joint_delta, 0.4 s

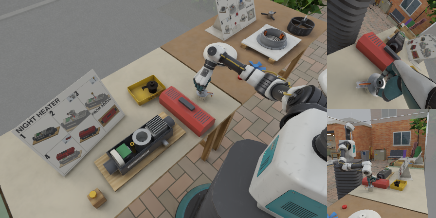R joints 19 49 78 84 -97 -84, 409 -447 65, 1 0 -100, 16 99 1, 12, tips 15 25 124, 16 61 124, 7 44 66, -10 40 59, -21 40 54. Torso joints 358. Base. Camera 195 319 931, 31 -51 -80, -86 -51 -1

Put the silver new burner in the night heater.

R490559566567497560488t502516496i502486495m500501496r500501498l500501499 B500500500
